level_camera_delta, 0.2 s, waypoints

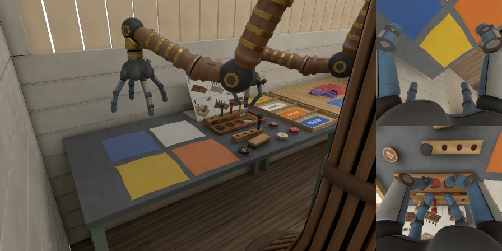R 316 465 1291, -1 100 1, -97 -1 25, 44, tips 0 -32 179, 32 0 179, 0 32 178, -32 0 179. L -200 342 954, 0 100 0, 86 0 51, 195, tips 0 110 179, 110 0 179, 0 -110 179, -110 0 179. Base. Camera 640, -1 42 91, 100 1 0

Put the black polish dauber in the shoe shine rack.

R527500479499500499501t500500500i500500500m500500500r500500500 L500500500500500500500 B500500500
